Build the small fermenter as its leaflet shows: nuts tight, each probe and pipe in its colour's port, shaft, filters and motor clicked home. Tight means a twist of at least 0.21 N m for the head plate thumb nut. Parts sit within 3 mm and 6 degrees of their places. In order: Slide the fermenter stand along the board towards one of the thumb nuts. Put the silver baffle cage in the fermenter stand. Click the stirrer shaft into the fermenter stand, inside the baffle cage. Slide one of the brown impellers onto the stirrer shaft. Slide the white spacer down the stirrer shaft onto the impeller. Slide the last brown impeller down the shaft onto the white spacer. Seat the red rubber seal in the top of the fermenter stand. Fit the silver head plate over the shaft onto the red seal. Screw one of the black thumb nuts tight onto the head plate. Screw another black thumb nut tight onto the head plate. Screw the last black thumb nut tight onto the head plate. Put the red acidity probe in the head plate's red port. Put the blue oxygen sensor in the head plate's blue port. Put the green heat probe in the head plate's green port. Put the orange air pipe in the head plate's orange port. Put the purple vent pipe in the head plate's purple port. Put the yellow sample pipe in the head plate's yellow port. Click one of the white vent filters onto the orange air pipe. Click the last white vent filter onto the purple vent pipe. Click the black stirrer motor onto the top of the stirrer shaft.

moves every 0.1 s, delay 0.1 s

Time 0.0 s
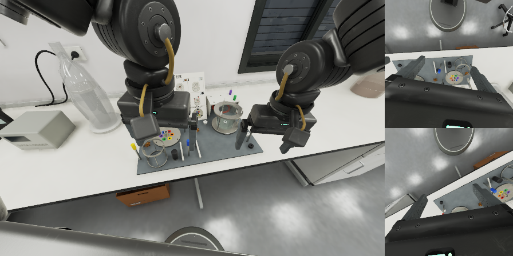C546 R548575301500600500400500509110e608493287 L486563293500600500400500509110e422479294

hold
R500497500 L500497500
R500491500e500491500 L500491500e500491500
R500483500e500482501 L500483500e500482501
R500477499e500477500 L500477499e500477500
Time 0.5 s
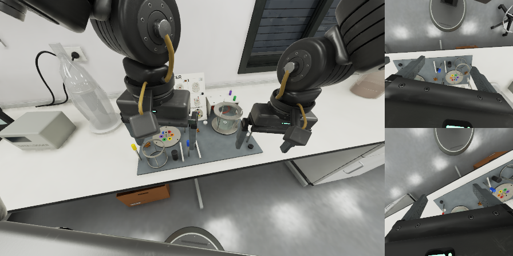C546 R548575301500600500400500509110e608494286 L486562294500600500400500509110e421480294

R500473499e500476498 L500473499e499477497
R500474500e500477498 L500474500e499478498
R500477500e500478499 L500477500e500479499
R500481500e500480501 L500481500e500480500
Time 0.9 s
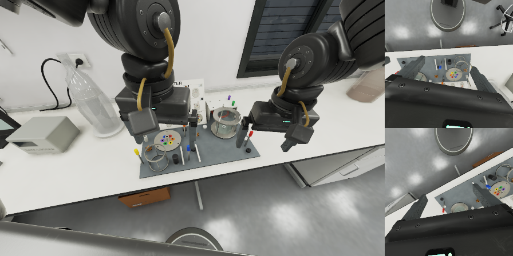C546 R548573301500600500400500509110e609493286 L486561294500600500400500509110e421480294

R500483500e500481502 L500483500e501480501
R500488500e499484504 L500488500e502483504
hold
R500499500
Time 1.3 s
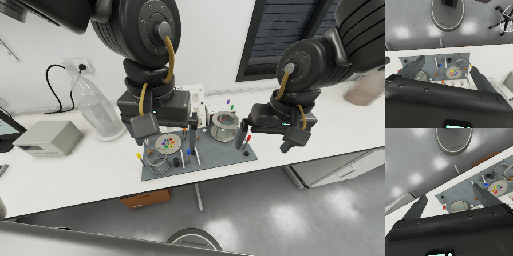C546 R548575301500600500400500509110e608493287 L486563293500600500400500509110e422480294

hold
hold
hold
B500500499
B500500494
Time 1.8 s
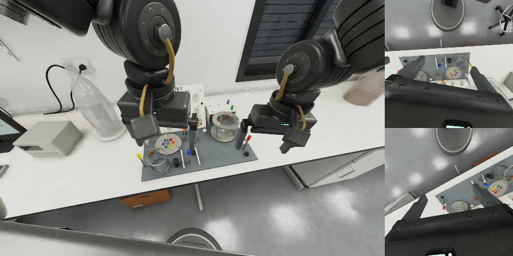C546 R548575301500600500400500509110e608493287 L486563293500600500400500509110e422479295

B500500486
B500500476
B500500467
R502500499 B500500459
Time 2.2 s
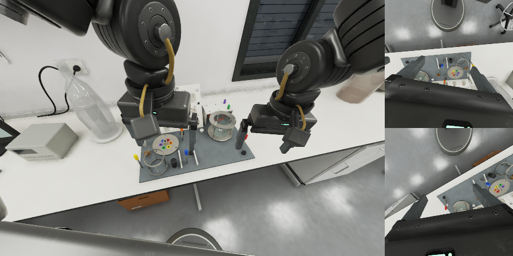C546 R548575301500600500400500509110e609493287 L486563293500600500400500509110e422479294

B500500453
L501499500 B500500445
B500500439
B500500432
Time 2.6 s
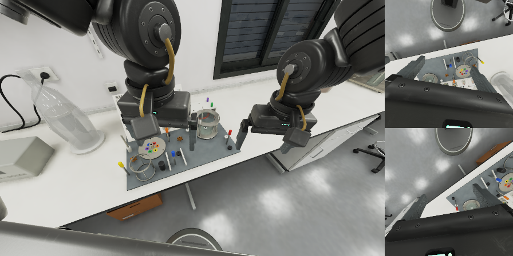C546 R548575301500600500400500509110e609493287 L486563294500600500400500509110e422479294

L501500499 B500500428
R501500499 B500500423
B500500421
B500500419
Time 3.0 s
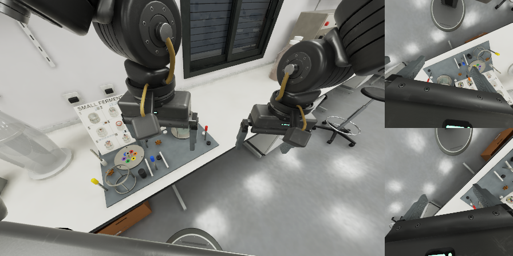C546 R548575300500600500400500509110e609493286 L486563293500600500400500509110e422479294

B500500419
B500500418
B500500418
B500500421
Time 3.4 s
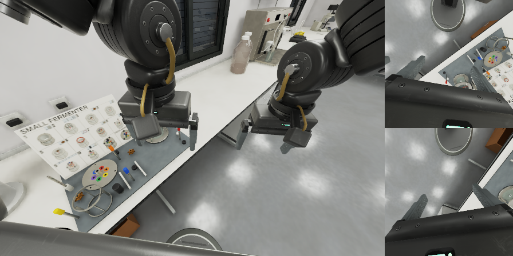C546 R548575300500600500400500509110e609493287 L486563293500600500400500509110e422479294

B500500424
B500500427
B500500432
B500500439
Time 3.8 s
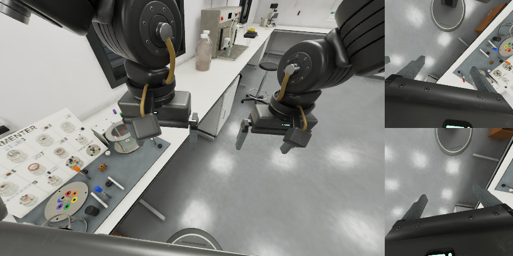C546 R548575300500600500400500509110e609493287 L486563293500600500400500509110e422479294

B500500446
B500500452
B500500460
B500500468
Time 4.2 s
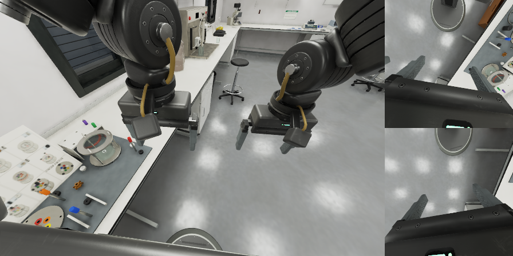C546 R548575300500600500400500509110e609493287 L486563293500600500400500509110e422479295

L499500500 B500500477
R498499500 B500500486
R498499501 L498500500
R498500501 B505500501
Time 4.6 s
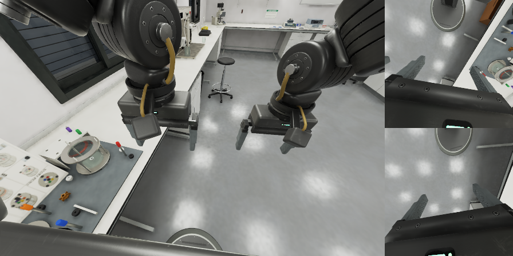C546 R548575300500600500400500509110e608493287 L486563294500600500400500509110e422479295

B513500507
B522500513
B531500518
B540501522
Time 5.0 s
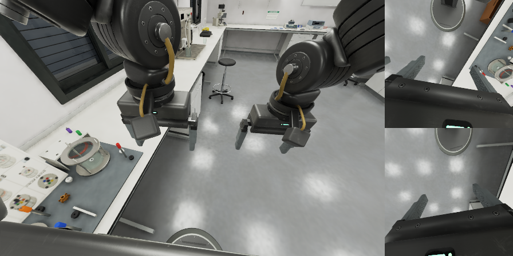C546 R548575301500600501400500509110e609493289 L486562294500600501400500509110e422479296

B548501526
B554501528
L498500501 B560502531
B564502534
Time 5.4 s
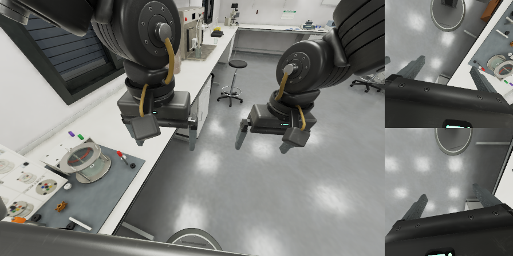C546 R548575301500600500400500509110e608493287 L486563294500600500400500509110e422479295

B566502534
R499500501 B570502536
B569502536
B570502537
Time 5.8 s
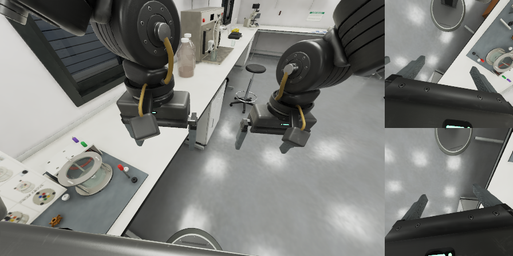C546 R548575301500600500400500509110e608493287 L486563294500600500400500509110e421479294

B567502536
B562502533
B559502531
B554502528
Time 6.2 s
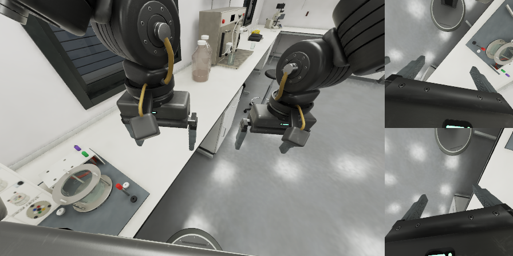C546 R547575301500600500400500509110e607493291 L486563293500600500400500509110e421479296

B546501523
B539501519
B530501516
B522501512
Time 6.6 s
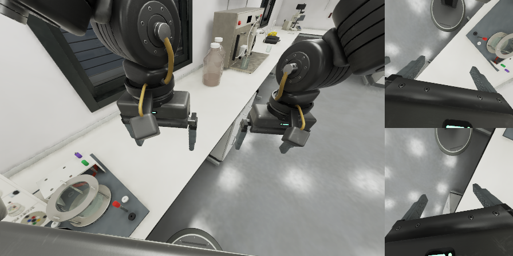C546 R548575301500600500400500509110e608493289 L486563293500600500400500509110e421479295

L500499496 B513501505
B505501502
R501499496 B500501506
B499500514
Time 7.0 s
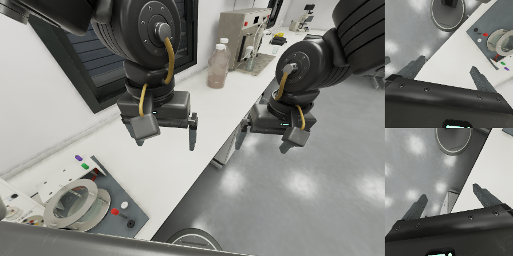C546 R548575301500600500400500509110e609493286 L486563293500600500400500509110e422479294

B499501524
R498500502 B500501532
B500501540
B500501545
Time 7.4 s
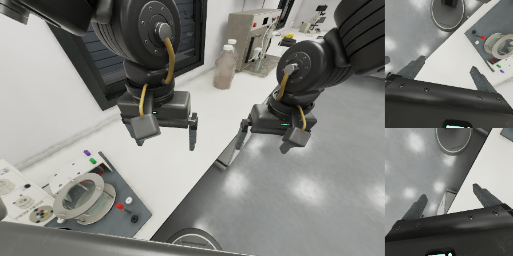C546 R548575301500600500400500509110e608493287 L486563294500600500400500509110e421479295

R499500500 B500501552
L499499498 B500501558
B499501564
B499501569
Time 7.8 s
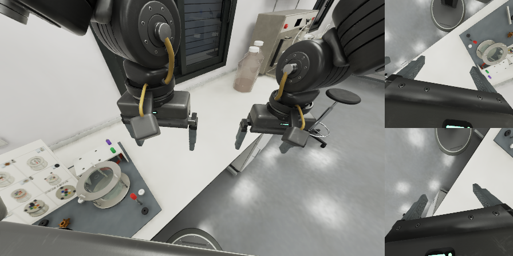C546 R547575301500600500400500509110e606493289 L486563293500600500400500509110e420479292

B500501574
B500501577
R499500500 B500501580
L500500499 B500501582
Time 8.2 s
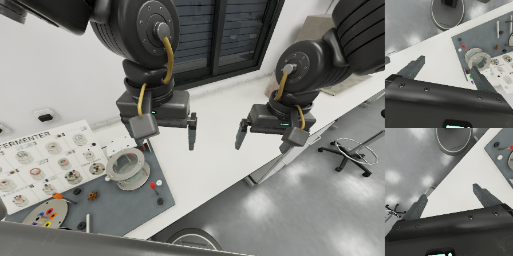C546 R548575301500600500400500509110e608493287 L486563294500600500400500509110e421479294

B499501583
B499501582
B499501582
B499501581
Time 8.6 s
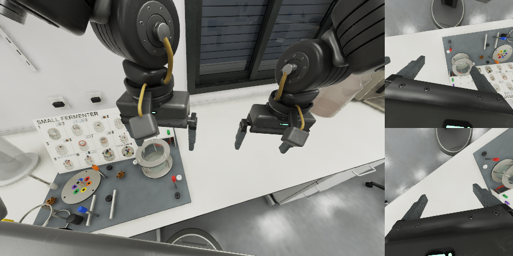C546 R547575301500600500400500509110e608493287 L486563293500600500400500509110e421479294

B499501579
B500501575
B499501570
B499501565
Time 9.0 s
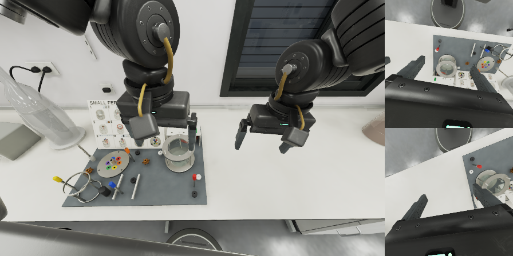C546 R547575301500600500400500509110e608493287 L486563293500600500400500509110e421479294

B499501561
B499501556
B499501548
B499501541
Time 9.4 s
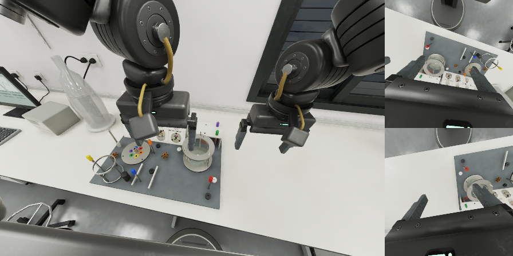C546 R547575301500600500400500509110e608493287 L486563293500600500400500509110e421479294

L501500500 B499501533
B499501526
R502500499 B500501518
B500501510
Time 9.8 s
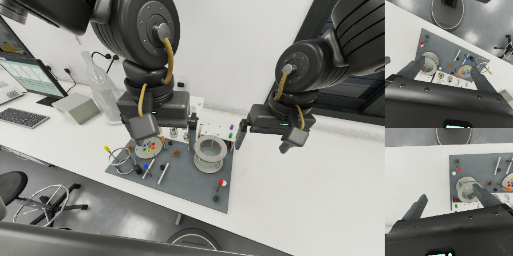C546 R547575301500600500400500509110e608493287 L486563293500600500400500509110e422479294

L501500500
hold
hold
hold
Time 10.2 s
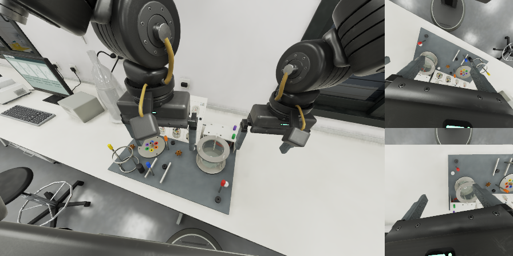C546 R548575301500600500400500509110e608493287 L486563293500600500400500509110e422479294

hold
hold
hold
hold
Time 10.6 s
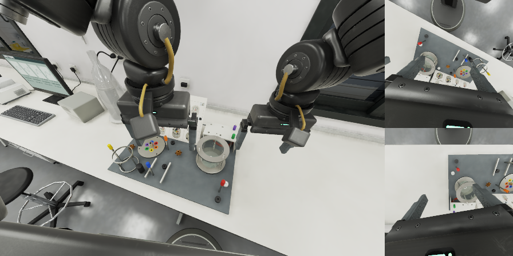C546 R548575301500600500400500509110e608493287 L486563294500600500400500509110e422479295

hold
R498505504500504500460 L496504502500496500460 B500500500
R496510509500509500500 L490509506500492500460
R492516516500514500500 L484515510500487500460
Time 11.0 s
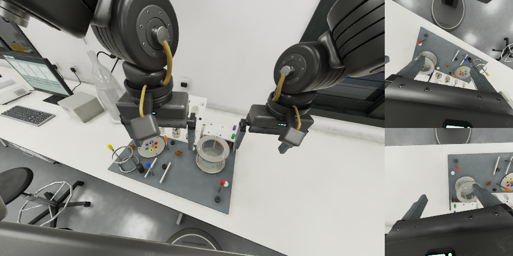C546 R547577302500600500401500513110e608493288 L485564294500600500400500505110e421480295

R490520522500517500500 L480519513500484500460
R489523525500519500500 L478521515500482500467
R488524525500520500500 L478521514500481500500
R489524524500520500500 L478521512500481500500
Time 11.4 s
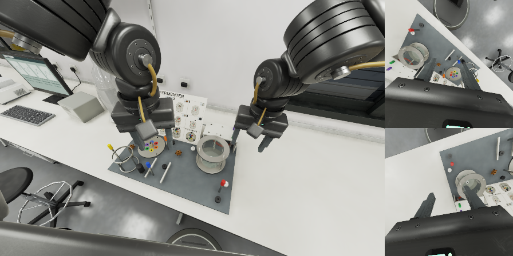C546 R543586311500600500407500538070e603499296 L477572299500600500402500481056e415485299

R489523523501520500500 L478520512500481500500e483513507
R488523522501519500500 L478520513500481500500e483513506
R488524522501519500500 L479520513501481500500
R489524523501520500500 L479521513501482500500
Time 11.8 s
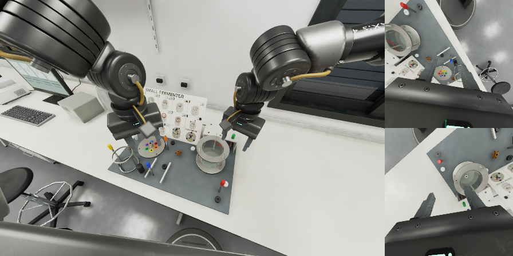C546 R538596321500600500422500563070e595507305 L467581305500600500411500454056e407491303

R489523523500520500500 L479521513500482500500
R490523523500519500500 L479521513500481500500
R490523523501519500500 L479520512500481500500
R491524523501519500500 L479520512500482501500
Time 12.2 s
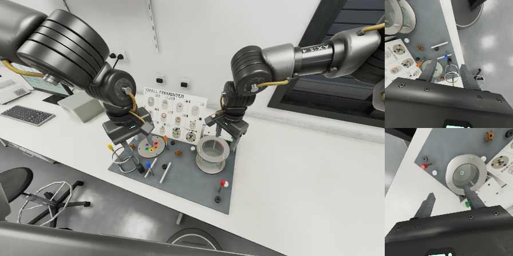C546 R534605329500600499441501581070e589515311 L459589310500600500425500434056e400499306

R491524522501519501500 L479520512501482501500e484515502
R491523522501519501500e485518509 L478520512501481500500e483516500
R491522520500519500500 L477520512500481500500e481518500
R492517517500515500500 L477520512500482500500
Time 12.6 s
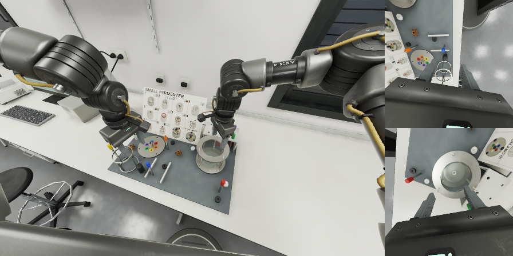C546 R529616340500600500470500595070e582524316 L448599315500600500449500414056e392506307

R494513513501510500500 L478520513500482500500
R497506507501505500500 L479519513500481500500
L479520512501481500500
L480520512501482501500
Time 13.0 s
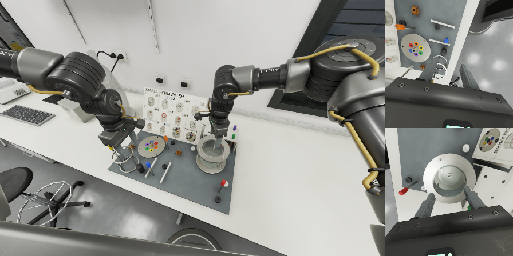C546 R527621345500600500483500599070e578529318 L439608321500600499475499403056e385515307

L479521512500481501500
L479522512500481500500
L478522513501481500500e487516496
L478521514501482500500e489514496
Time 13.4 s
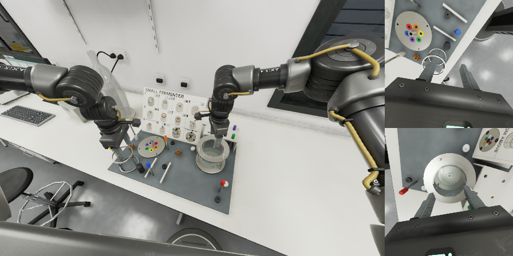C546 R527621345500600500483500598070e578529318 L430617326500600499503499400056e378523306

L479520513501482500500
L479521512500481500500
L478520513500481500500
L478520513500482500500
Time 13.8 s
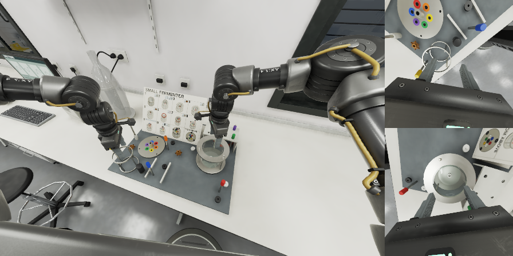C546 R527621345500600500483500598070e578529318 L420626332500600499530499405056e373530304

L479519512501483500500
L483515510501486500500
L489510507500490501500
L495504503500495501500
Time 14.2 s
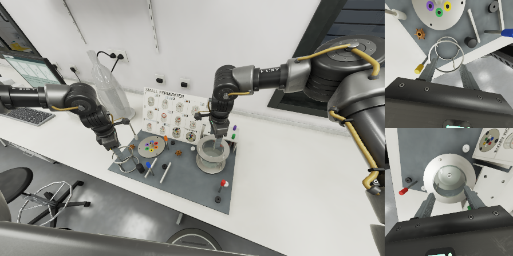C546 R527621345500600500483500598070e578529318 L412634336500600500551500414056e370536302

hold
hold
hold
R500509500 L500500500
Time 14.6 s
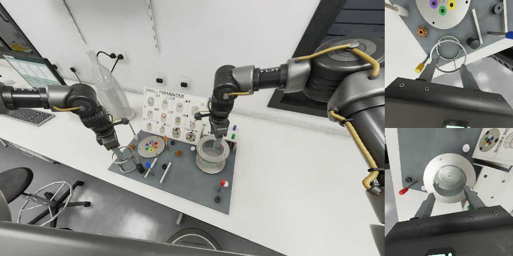C546 R527621345500600500483500598070e578529318 L411634337500600500554500416056e370537303

R501518501
R502525501
R502527501
R501524500
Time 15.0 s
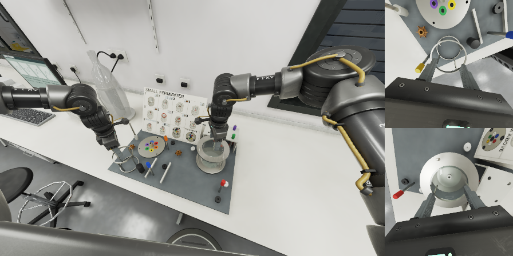C546 R527629345500600500483500598070e577534319 L411634337500600500554500416056e370537303

R500520500
R500516499
R500514499
R500513499
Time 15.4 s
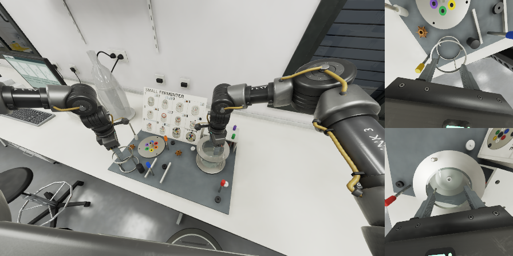C546 R527637345500600500483500598070e577540321 L411634337500600500554500416056e370537303

R500512500500500500540
R500507500
hold
hold
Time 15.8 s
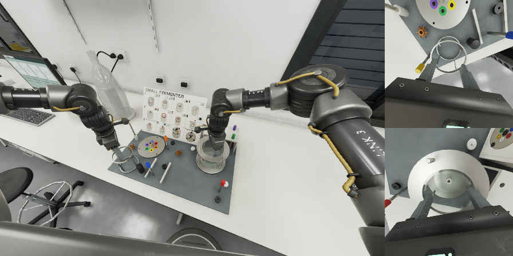C546 R527641345500600500483500598082e576543321 L411634337500600500554500416056e370537302

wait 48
R500500498
R500497498
R500493499
R500488499
R500485499
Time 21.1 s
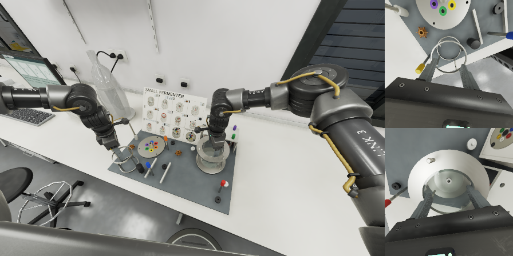C546 R527641345500600500483500598082e576543321 L411634337500600500554500416056e370537302

R500484499
hold
R498486498
hold
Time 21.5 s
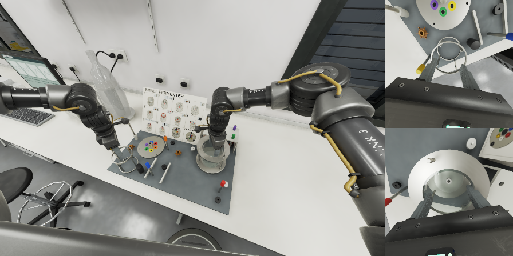C546 R527640345500600499483501598082e576542320 L411634337500600500554500416056e369537302

hold
hold
hold
hold
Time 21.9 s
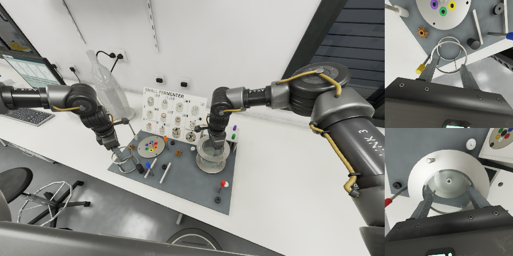C546 R527640345500600500483501598082e576542320 L411634337500600499554500416056e370537301

hold
hold
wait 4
R491489493
R483489488
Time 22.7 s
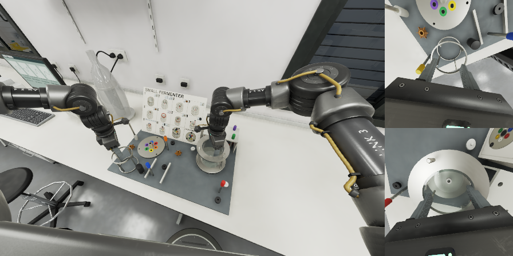C546 R527640345500600500483500598082e576542320 L411634337500600499554500416056e370537302

R475489485
R472488484
R472488484
R473488483
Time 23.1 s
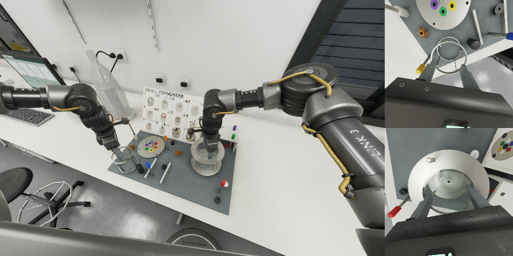C546 R518640340500600500483500599082e569543321 L411634337500600499554500416056e370537302

R475489484
R475489485
R474489485
R474489484
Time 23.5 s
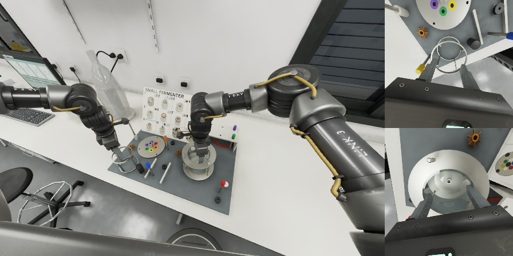C546 R509640335500600500483500599082e561544320 L411634337500600499554500416056e370537302

R476490484
R481491487
R489494491
R497497495
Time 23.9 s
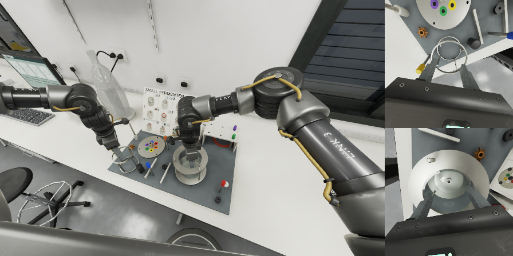C546 R498640329500600500483500599082e552545320 L411634337500600500554500416056e370537302

R501498498
R501501498
R500501498
hold
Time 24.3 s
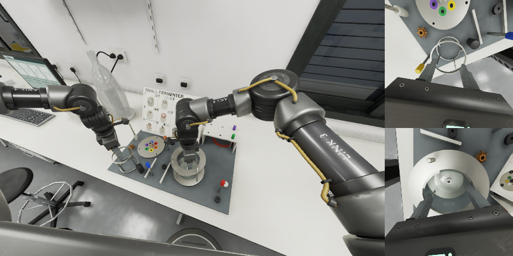C546 R496641329499600500483500598082e551546320 L411634337499600500554500416056e369537303

hold
hold
hold
R500501498500500499490
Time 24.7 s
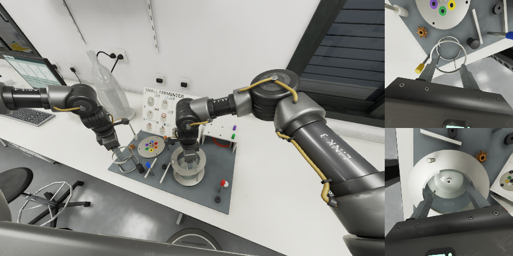C546 R496641329499600500483500598082e551546320 L411634337500600500554500416056e370537303

R500501498500500499490
R500501498500500499490
hold
hold
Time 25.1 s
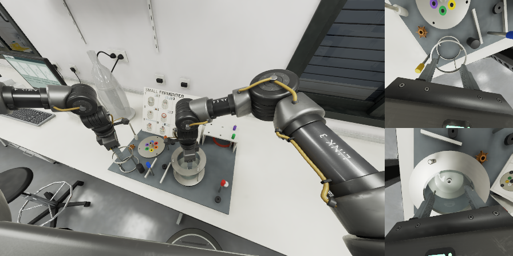C546 R496641329500600500483500598072e551546320 L411634337500600500554500416056e370537303

hold
hold
R500500500500500500503
hold
R500500500500500500495
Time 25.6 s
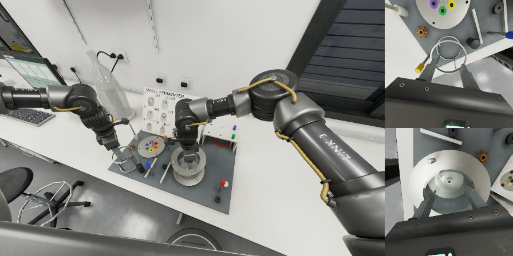C546 R496641329500600500483500599075e551546320 L411634337500600500554500416056e370537303

hold
R501494499 L501505500
R500483499 L501514501e498514502
R500470500500503501500 L500519501500499500500e497521502
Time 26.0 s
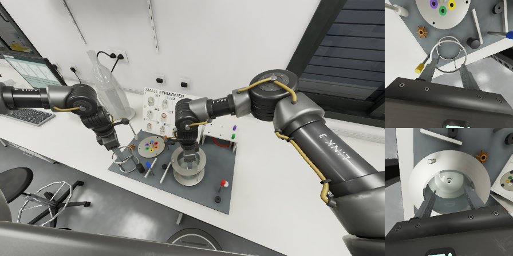C546 R496641329500600500483500598070e551546320 L411635337500600500554500416056e370538303

R501459501500509503500 L500518500
R508460509499514504500 L500516500
R519470521499517505500 L501514499
R530482532500518506500 L501510500501500500539
